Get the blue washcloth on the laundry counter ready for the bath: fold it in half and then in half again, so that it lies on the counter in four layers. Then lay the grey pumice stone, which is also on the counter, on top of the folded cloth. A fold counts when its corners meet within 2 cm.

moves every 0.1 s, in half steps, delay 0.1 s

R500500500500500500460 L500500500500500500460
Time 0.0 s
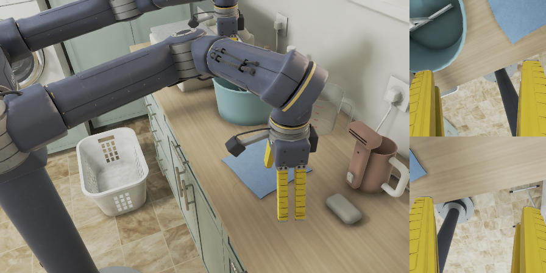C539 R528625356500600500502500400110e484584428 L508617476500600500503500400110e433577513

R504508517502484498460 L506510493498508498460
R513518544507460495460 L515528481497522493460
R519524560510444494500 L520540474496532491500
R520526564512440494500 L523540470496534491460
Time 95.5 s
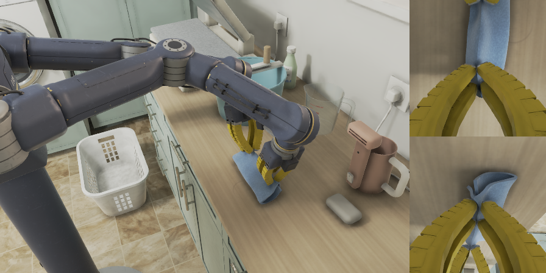C539 R534671410485595526408496461002e472596443 L522671439517591463413496450001e435617499

R530518521500488500500 L515522514500490500500
R514526511 L503528505e498508500
R500532502 L496530499
R492530498 L493524496
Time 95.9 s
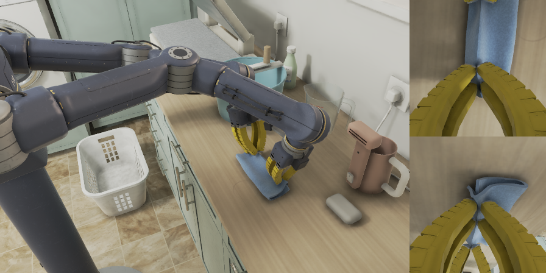C539 R538676414482595524411495455002e475600440 L525676441519591464417496445001e435618498

R491524496 L491520494
R495514497 L495512497
R498506498
hold
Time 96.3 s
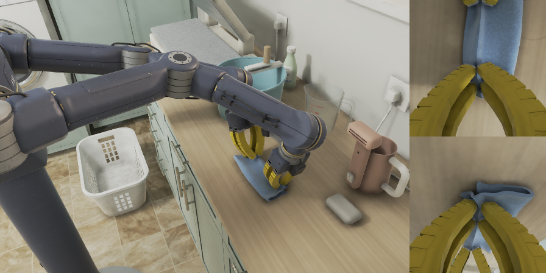C539 R537680413483596524411496455002e474603440 L524679441520591464417496445001e434620498

hold
hold
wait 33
R498506500500500500534 L498508500500498500534
L500510500
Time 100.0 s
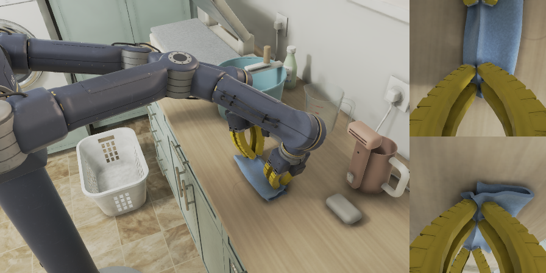C539 R537680413483596524411496455002e474603440 L524679441520591465417496445001e434620498

R498506498
hold
L498508500
hold
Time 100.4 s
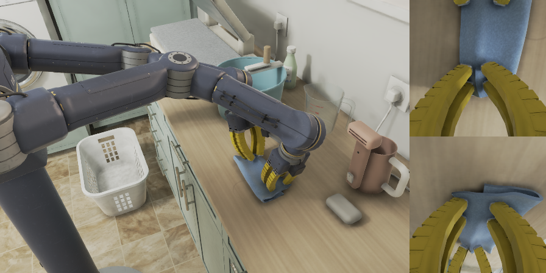C539 R537680413484596524411496455033e474604440 L524680441520591465417496444017e434620498

R498504500 L500502500
hold
R500504500 L500502500500502500497
R500498500 L500498500
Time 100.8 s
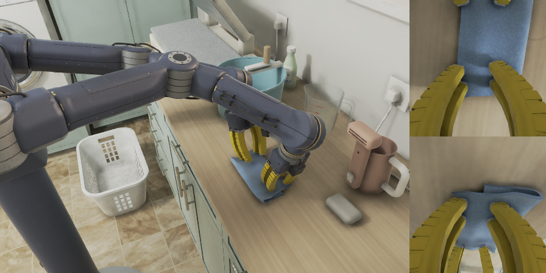C539 R537680413483596524411496455033e474603440 L524679441520591465417496444034e434620498

R500476500 L500480500500500500508
R500454498502496500500 L500460500500498500500
R508454494501480494500e507456497 L501454506498488500500
R517466487500462490500 L501464513498476502500
